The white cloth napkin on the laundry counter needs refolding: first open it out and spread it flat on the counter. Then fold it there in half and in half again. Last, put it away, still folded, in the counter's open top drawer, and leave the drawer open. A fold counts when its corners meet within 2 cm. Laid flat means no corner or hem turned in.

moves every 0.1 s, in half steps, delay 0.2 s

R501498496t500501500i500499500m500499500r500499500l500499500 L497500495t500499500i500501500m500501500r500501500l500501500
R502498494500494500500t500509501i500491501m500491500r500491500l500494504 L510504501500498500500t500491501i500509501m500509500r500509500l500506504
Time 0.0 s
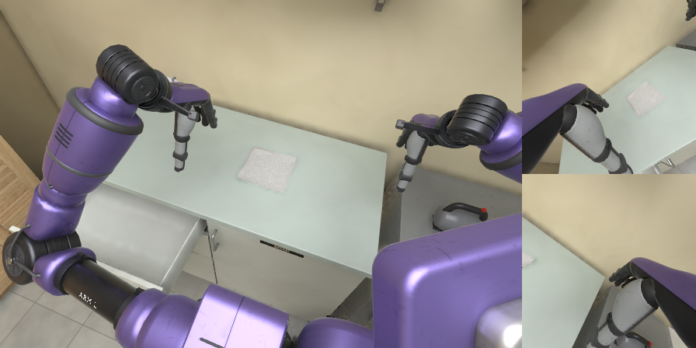C551 R624666402500600500534500594168t526482716i537682718m507683719r478684713l451681680e714619307 L457653404500600500467500405168t526519716i537318718m507317719r478316713l451319680e379663313

R509498490500486500500t500512501i500486501m500488500r500488500l500492504 L522512510500494500500t500487501i500514501m500512500r500512500l500508504
R517498484500478500500t500515501i500487500m500488500r500488500 L534522518500492500500t500485501i500513500m500512500r500512500
R520498481501472502500t500513500i500489500m500488500r500488500 L541530522502490501500t500487500i500511500m500512500r500512500
R520500481499474502500t500513500i500488500m500488500r500488500l500499501 L540532520502488501500t500487500i500512500m500512500r500512500l500501501
R518500482499476502500t500512500i500488500m500488500r500488500l500498501 L532526518505488497500t500487500i500513500m500512500r500512500l500501501
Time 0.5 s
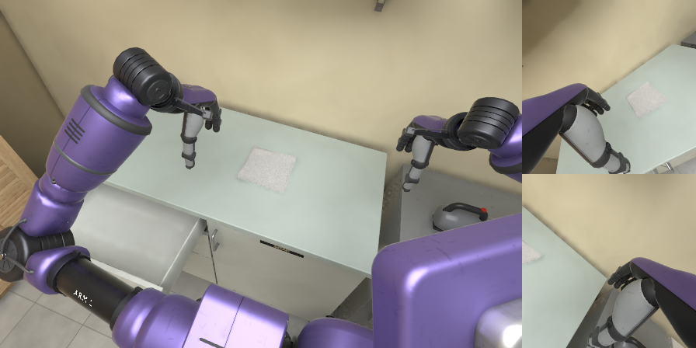C551 R626666400501600500522500598144t526497718i537666719m507670719r478670713l451672684e718620304 L462657407499600498472498404144t527503718i537334719m507330719r478330713l451327684e378657312

R513498485499478502500t500513500i500488500m500488500r500488500l501496502 L526522518507490496500t500487500i500512500m500512500r500512500l500504502
R515498485499478502500t500512500i500488500m500488500r500488500l501494503 L527524520508490494500t499488500i500512500m500512500r500512500l501509504e501402482
R517498484499478502500t500510500i500488500m500488500r500488500l500495502 L535526523508488494500t499490500i500512500m500512500r500512500l501509504e513382489
R520500483499476502500t500509500i500488500m500488500r500488500l500492503 L545526525509488492500t500491500i500512500m500512500r500512500l500508503e527380501
R520500483499474502500t500509500i500488500m500488500r500488500l500494503 L546526528508488494500t500491500i500505500m500512500r500512500l500510503e539382517
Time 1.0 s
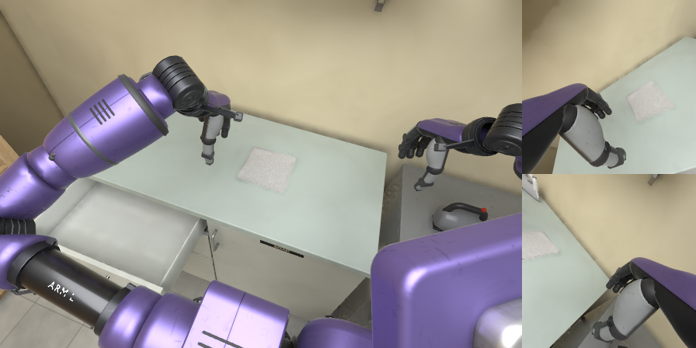C551 R631666396501600500498500600104t526517718i537646719m507649719r478649713l452667687e729625298 L472665414497600496482496402104t526482718i537354719m507351719r478350713l452334687e375626305

R520500481499472502500t500509500i500488500m500488500r500488500l500489503 L546530528508488494500t500498500i500505500m500505500r500505500l500510502e546406534
R522498481499470502500t500508500i500488500m500488500r500488500l500482502 L548534530510486495500t500499500m500504500r500504500l500515501e551420546
R523500477498468501500t500508500i500488500m500488500r500488500l500488501 L549536531510486495500t500498500l500512500
R523498477499468502500t500508500i500490500m500488500r500488500l500495498 L553534532508486494500l500510500
R524500480499468502500t500509500i500495500m500495500r500495500l500493499e521528483 L553536532508486494500t501500500i500501500l500504500
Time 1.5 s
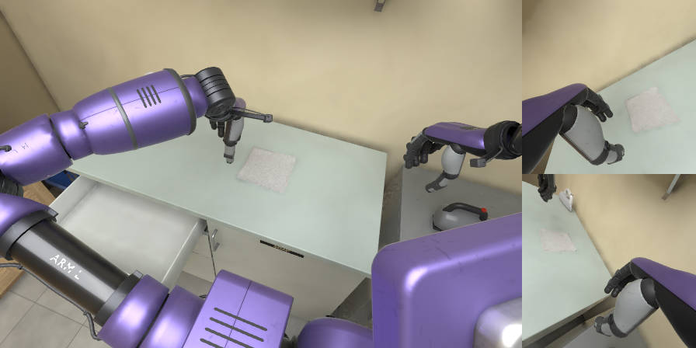C551 R636667392501600501470500595071t526531718i537626719m507629719r478630713l452646693e739630291 L485674422497600497494497400084t526475718i537365719m507364719r478363713l452354691e385596308

R523500479498468501500t500509500i500497500m500495500r500495500l500490500 L551536531507488496500t500497500i500503500m500502500
R523500479498468501500t500499500m500499500l500487500 L551536531505488495500t500499500i500501500m500501500
R523498479499468502500t500505499i500495499m500495499r500498500l500484500 L551536531505486495500i500499500m499500500
R524500480498470501500t500504500i500499500m500499500l500498500 L551536531505486495500m500499500
R523502479498470501500t500504500i500501500m500499500l500495500 L548534530507488496500
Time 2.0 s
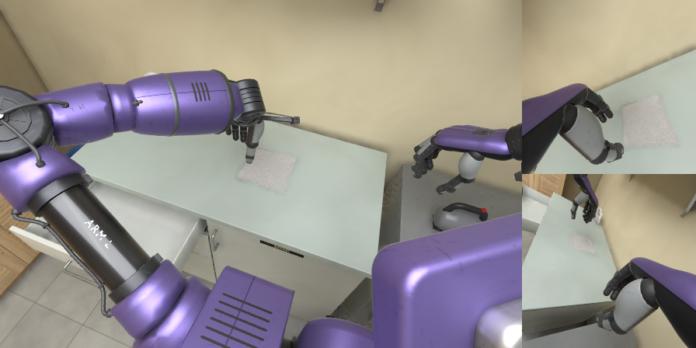C551 R642667386500600501441499581053t526540718i537618719m507620719r478619713l452632691e746636285 L499684431498600497508497400079t526471718i536367719m507366719r478364713l452360691e403579322

R523500479498468501500t500499500l500496500 L540534526505488495500
R523500479498468499500t500506499i500497500m500498500 L536536521505488497500
R524500480496468499500t500501500i500501500m500501500l500499500 L528534518505488497500
R524502480496468499500t500503500i500499500m500499500l500499500 L521534514505488497500
R524504482496468499500t500499501i500502500m500501500e488514513 L515534513505488497500e544526556
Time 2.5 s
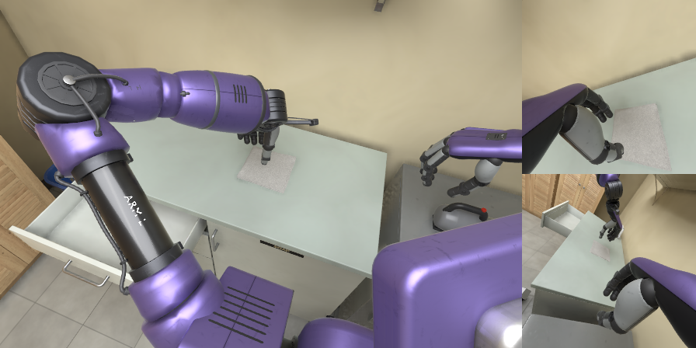C551 R649667381500600502419499558044t527547717i537616719m507617719r478619713l452623691e750642281 L511694439499600498520499402080t526471718i537365719m507365719r478364713l452360691e422573336

R522504481496468499500 L511534512502488499500e531544559
R522502481496468499500 L509534511502488499500e534542556
R524504480497468497500 L510536509502488499500e535542554
R524504480497470497500 L512536508501488498500e534548556
R522502481497470497500 L512532510501490498500e536540550
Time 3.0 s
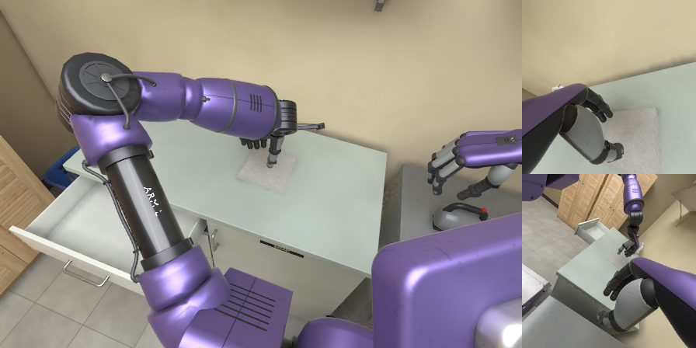C551 R655668377499600502404498530046t527546718i537618719m507618719r478619713l452622691e750646281 L515704443499600500532500405080t526471718i537365719m507365719r478364713l452360691e429578346

R520502483497472497500 L508530509501492498500e544528544
R517502484497476497500 L507526506502492499500
R516500486497480497500 L507520504502492499500
R509500490497488497500 L504510501
hold
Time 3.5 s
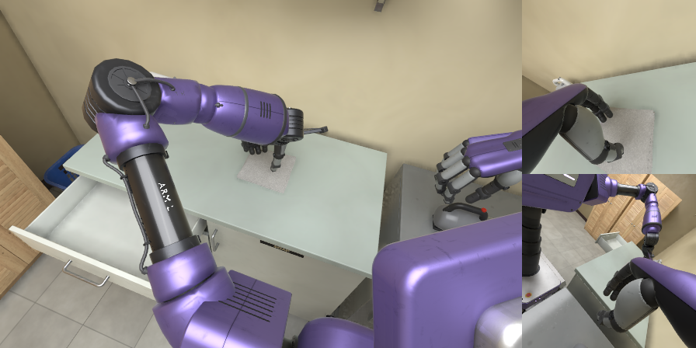C551 R661670372498600501400498503046t527546718i537618719m507618719r478619713l452622691e748647283 L517713446500600500542500409080t526472718i537365719m507365719r478364713l452360691e435584354

hold
hold
hold
hold
hold
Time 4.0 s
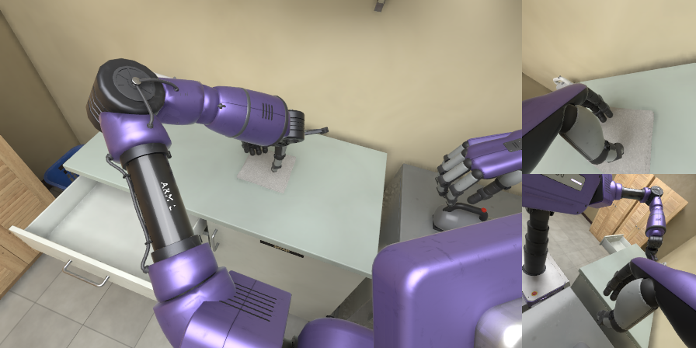C551 R662670372500600500400500500046t527546718i537618719m507618719r478619713l452622691e747647284 L518714446500600501542501409080t526472718i537365719m507365719r478364713l452360691e436584355

R499496496 L497496497
hold
R499496496
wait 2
L500510492
L499522487
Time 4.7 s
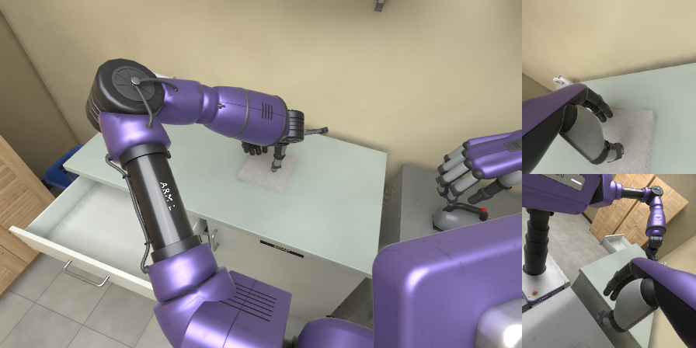C551 R662669371500600500400500500046t527546718i537618719m507618719r478619713l452622691e747647284 L518713446500600501542501409080t526472718i537365719m507365719r478364713l452360691e436584355

L498530485
L498528487
L498516491
hold
hold
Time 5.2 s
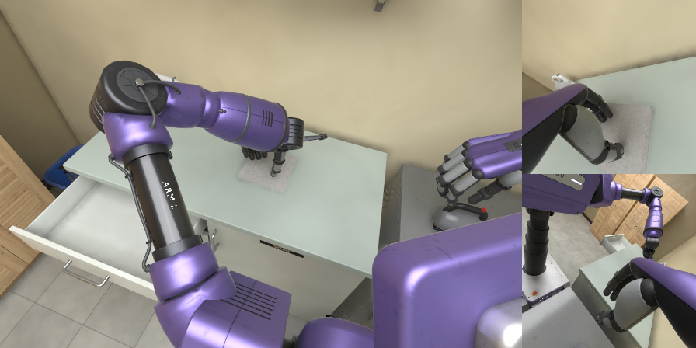C551 R662670371500600500400500500046t527546718i537618719m507618719r478619713l452622691e747647284 L518719444500600501542501409080t526471718i537365719m507365719r478364713l452360691e437586356

hold
L499502498
L499506498
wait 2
L518504487
L538502477e550506529
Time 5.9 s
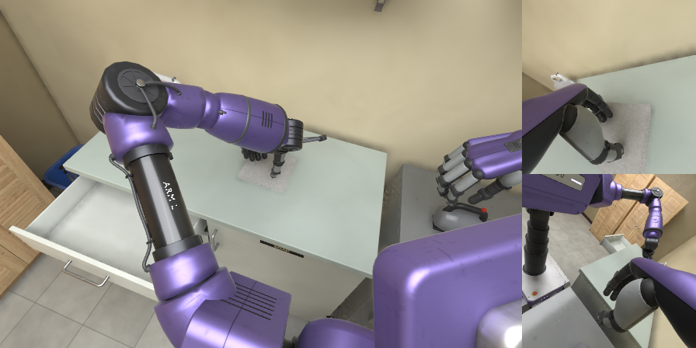C551 R662669371500600500400500500046t527546718i537618719m507618719r478619713l452622691e747647284 L518720444500600500543500409080t526471718i536365719m507365719r478364713l452360691e437587356

L554502470e547528538
L561500468i501500500e549532541
L564502466e562520538
L567502463e569508534
L567502463e563518535
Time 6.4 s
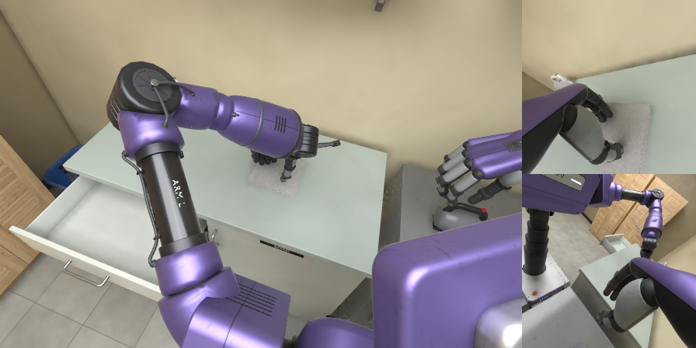C551 R662670371500600500400500500046t527546718i537618719m507618719r478619713l452622691e747647284 L529720438499600501543501410080t526471717i537365719m507365719r478364713l452360691e443588360

L566502465t501501501i499500500e554536538
L566502465e554536536
L566502465t501502500e564522531
L566502465e566522529
L564502466t502503500e550546535
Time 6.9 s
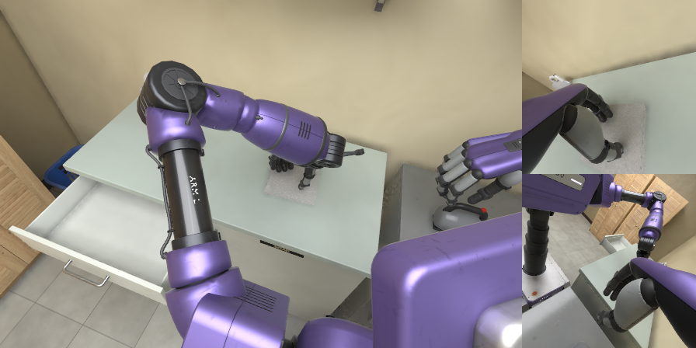C551 R662670371500600500400500500046t527546718i537618719m507618719r478619713l452622691e747647284 L547720429499600501543501410079t526470718i536365719m507365719r478364713l452360691e455590366

L554502472e535566537
L542502477e524570534
L525502484e516552523
Le509530513
hold
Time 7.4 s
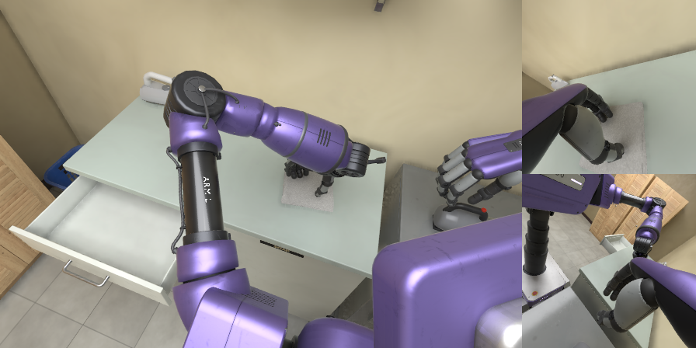C551 R662670371500600500400500500046t527546718i537618719m507618719r478619713l452622691e747647284 L561720421499600501543502410081t527472718i536365719m507365719r478364713l452360691e464598372

Lt499500500
R499498498 Lt499500500
L504502495502506501500
L506502493504514501500
L506502493504522501500
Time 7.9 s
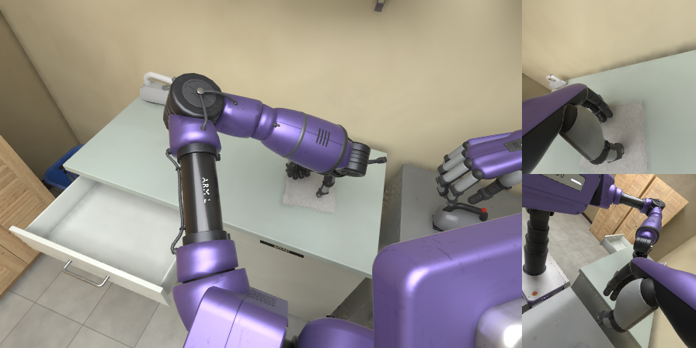C551 R662669371500600500400500500046t527546718i537618719m507618719r478619713l452622691e747647284 L562720421500600500542500409081t527472718i536365719m507365719r478364713l452360691e464600372

L507504496502526501500
L507504496502528501500
L508504494502528501500
L508504494502526499500t499502501e482522503
L508504494502524499500e484522504
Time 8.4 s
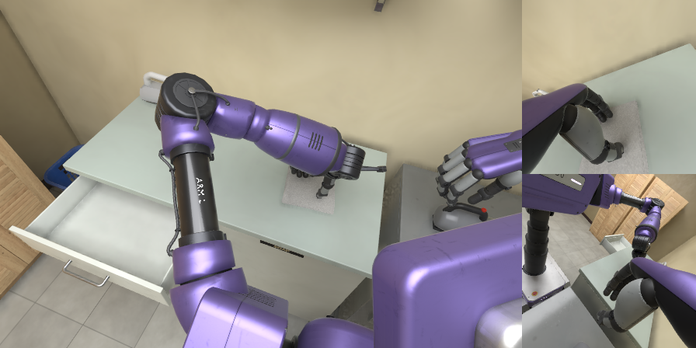C551 R662669371500600500400500500046t527546718i537618719m507618719r478619713l452622691e747647284 L565720421499600501521502402079t527470717i536365719m507365719r478364713l452360691e459599371

L505504495502522499500t498502500e489520503
L504504495502518499500t498503500
hold
Lt499503500
Lt499503500
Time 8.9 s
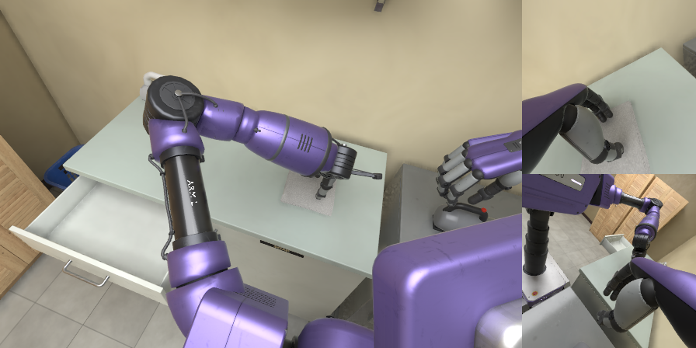C551 R662670371500600500400500500046t527546718i537618719m507618719r478619713l452622691e747647284 L567720420499600501501501400079t526470718i536365719m507365719r478364713l452360691e453601370

hold
L499500496t500497500i500504500m500504500r500504500l500503500
L500488494t500489500i500512500m500512500r500512500l500511500
L499476487504498501500t500489500i500512500m500512500r500512500l500511500
L503472468508490500500t500489500i500505500m500505500r500505500l500511500
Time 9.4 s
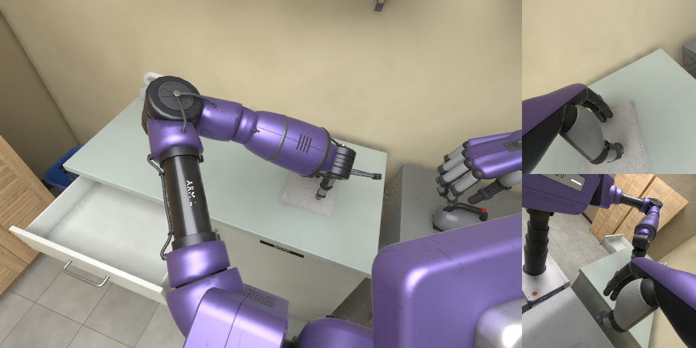C551 R662670371500600500400500500046t527546718i537618719m507618719r478619713l452622691e747647284 L567720420500600501501501400076t526470718i536367719m507367719r478367713l452362691e452601369

L508480444510484501500t500498500i500505500m500505500r500504500l500504500
L510492434512482503500t500498500l500503500e567500521
L510498436511482505500t501498500i500502500m500501500r500503500e574508525
L507508448507486506500t501487498i500506499m500502499e558532529
L507512460503490505500t500498500i500502500m500501500e539560532
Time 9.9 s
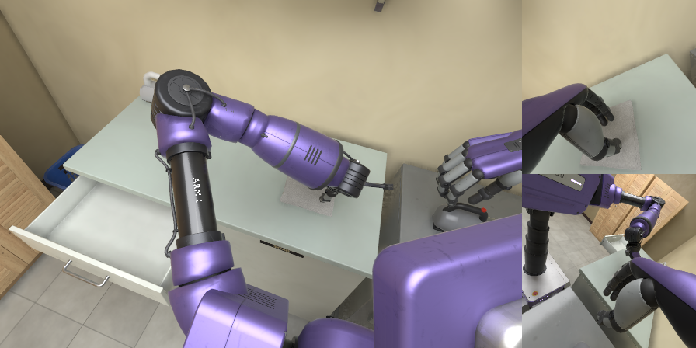C551 R662669371500600500400500500046t527546718i537618719m507618719r478619713l452622691e747647284 L568715409500599511513511401053t526459718i536380719m507380719r478378713l452375691e458597370

L504510480t500495499i500504499m500503500e521550523
Lt499505501i500497501m500499501
L501500498
Lt500504501
hold
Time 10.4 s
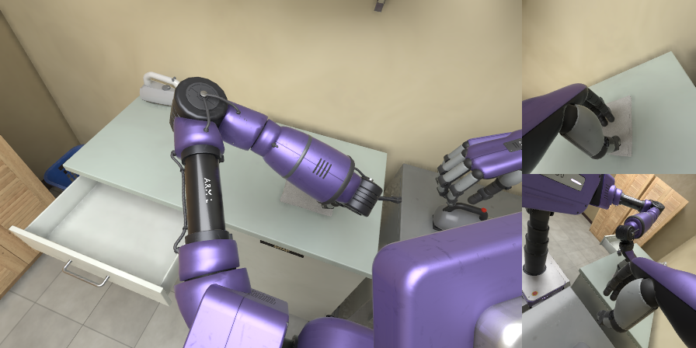C551 R662669371500600500400500500046t527546718i537618719m507618719r478619713l452622691e747647284 L569716403497599514520515403046t526453717i536382719m507381719r478379713l452375691e466603374

hold
L501504496e508522509
L504508495e511530512
L501510496e509530511
L501506498e510520507
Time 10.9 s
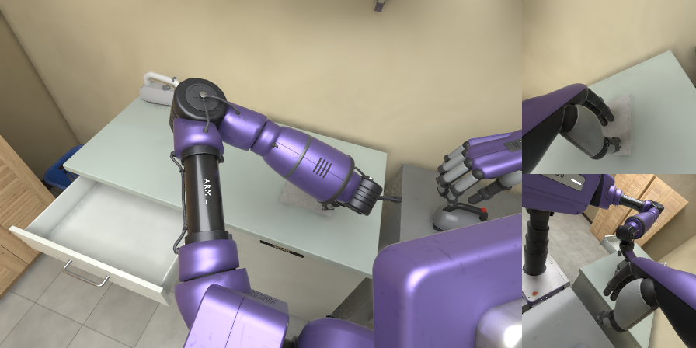C551 R662669371500600500400500500046t527546718i537618719m507618719r478619713l452622691e747647284 L569717402497599513519514403050t526456718i536380720m507380720r478379713l452375691e465604374

L499502502
L497500503
L496500507
L496500507
hold
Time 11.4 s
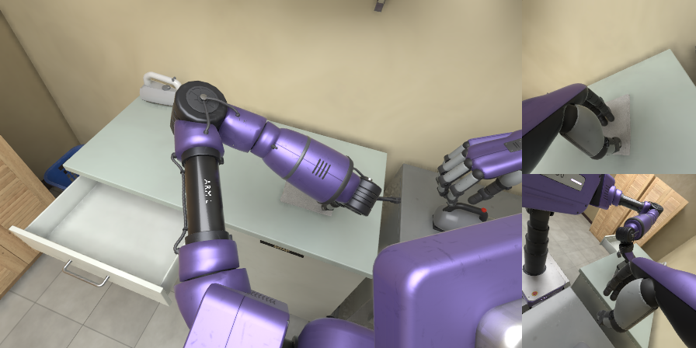C551 R662669371500600500400500500046t527546718i537618719m507618719r478619713l452622691e747647284 L569719403497599513519513403050t526456718i536380720m507380720r478379713l452375691e465606375

hold
hold
L498500501e512504503
L496500505e510494501
L496500507e510496501
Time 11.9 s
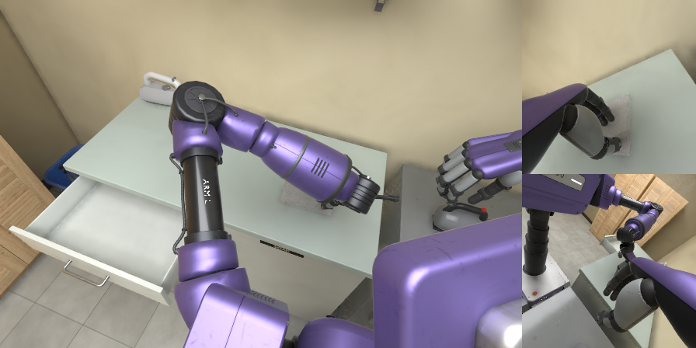C551 R662669371500600500400500500046t527546718i537618719m507618719r478619713l452622691e747647284 L569719404497599513519513403050t526456718i536380720m507380720r478379713l452375691e464606375

L496500505t500501500e512498501
L496500505
L496500507
L496500507
L496500507
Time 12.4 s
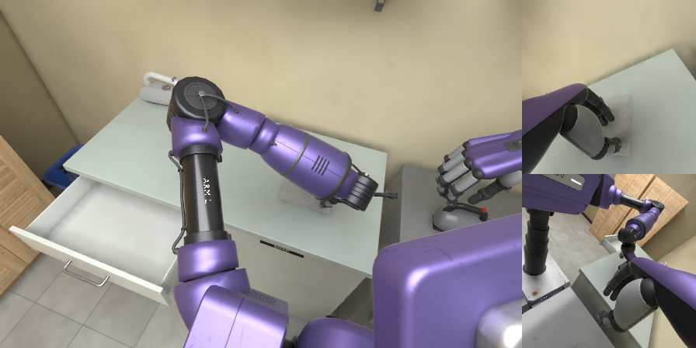C551 R662669371500600500400500500046t527546718i537618719m507618719r478619713l452622691e747647284 L568719407497599513519513403050t526457718i536380720m507380720r478379713l452375691e464603374

hold
hold
hold
Lt500499500
L500498500
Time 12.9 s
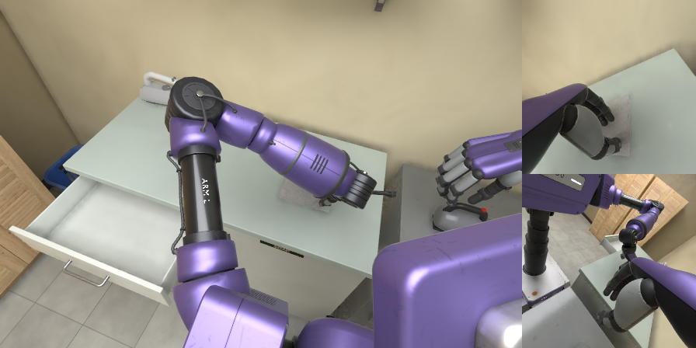C551 R662669371500600500400500500046t527546718i537618719m507618719r478619713l452622691e747647284 L567719408497599513519513403051t526457718i536380720m507380720r478379713l452375691e463603373

L497498503
L496498505
L496498505
L498498506
L498498506
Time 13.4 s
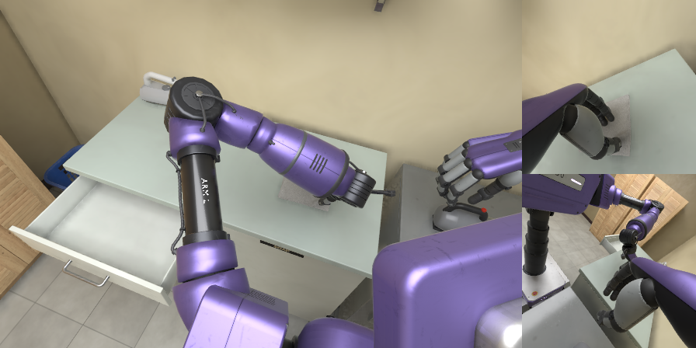C551 R662669371500600500400500500046t527546718i537618719m507618719r478619713l452622691e747647284 L567718409497599513519513403050t526456718i536380720m507380720r478379713l452375691e463603373

L496498505
L498498501
hold
hold
hold
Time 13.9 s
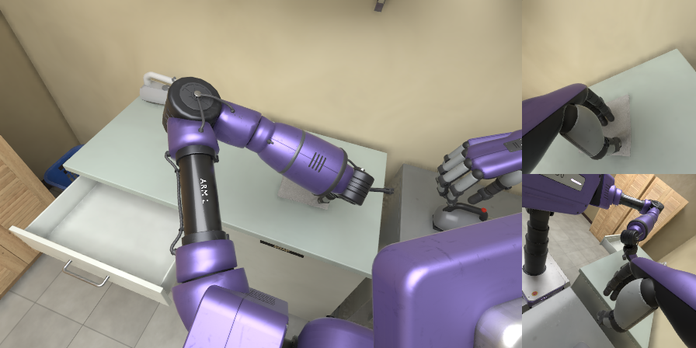C551 R662669371500600500400500500046t527546718i537618719m507618719r478619713l452622691e747647284 L566718411497599513519513403050t526456718i536380720m507380720r478379713l452375691e462603373

hold
L498500499496496499500
L496502501490494497500
L495502503487492496500
L495502503487492496500t500501500
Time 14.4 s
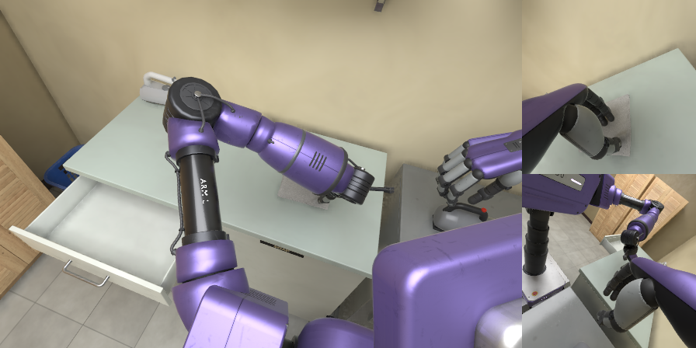C551 R662669371500600500400500500046t527546718i537618719m507618719r478619713l452622691e747647284 L566719411497599511521511403050t526456718i536380720m507380720r478379713l452375691e462603373

L496502501488492497500
L498502501490494497500
L498502499494496498500
hold
Li501499500
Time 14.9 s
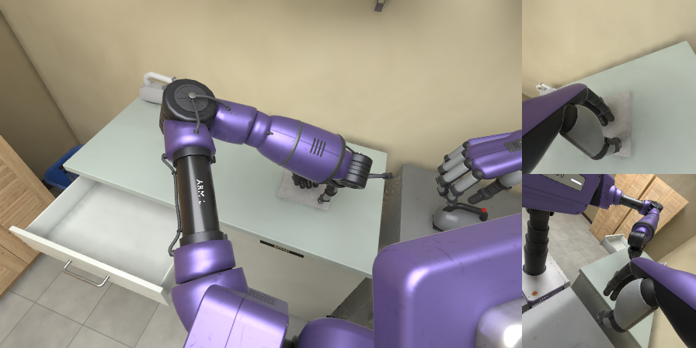C551 R662669371500600500400500500046t527546718i537618719m507618719r478619713l452622691e747647284 L566720411500600499528499404050t526457718i536381720m507380720r478379713l452375691e460604373

hold
hold
Li500499500
L501502496502500501500
Li500499499m500500499
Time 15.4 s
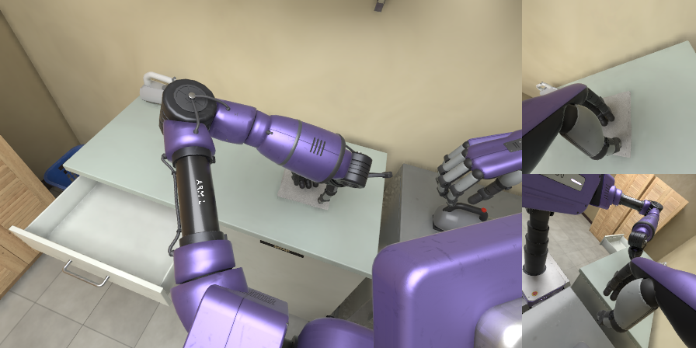C551 R662669371500600500400500500046t527546718i537618719m507618719r478619713l452622691e747647284 L565720411500600499528499404050t526457718i537381720m507380720r478379713l452375691e460604373

hold
Li500499500
hold
Li500500501m500500501
L498500499
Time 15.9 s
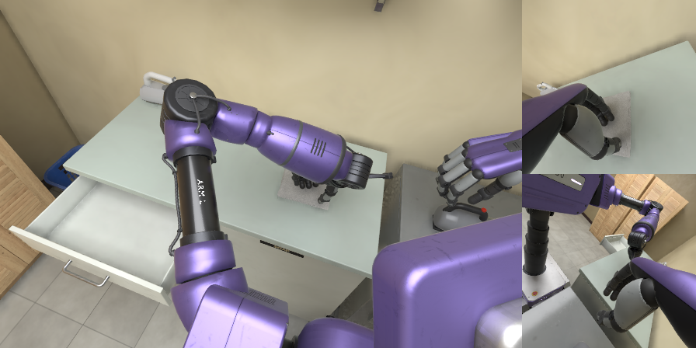C551 R662669371500600500400500500046t527546718i537618719m507618719r478619713l452622691e747647284 L566720411500600500528500404050t526456718i537380719m507380719r478379713l452375691e460604373

L497500503
L496502505
L496502505
L496502505
L496502505t500499500
hold
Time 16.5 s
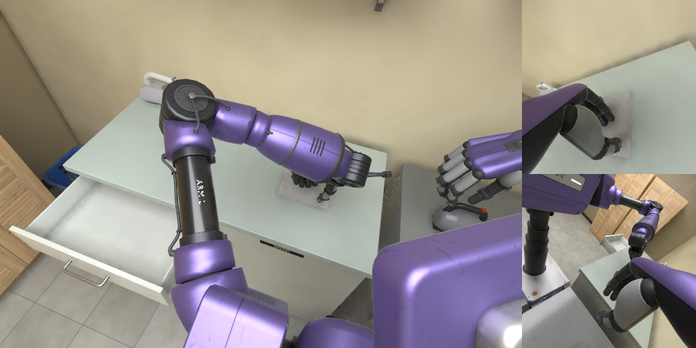C551 R662669371500600500400500500046t527546718i537618719m507618719r478619713l452622691e747647284 L565720413500600500528500404050t526457718i537381719m507380719r478379713l452375691e460604373

Lm499500500
hold
hold
Li499498500
L501500498502500501500
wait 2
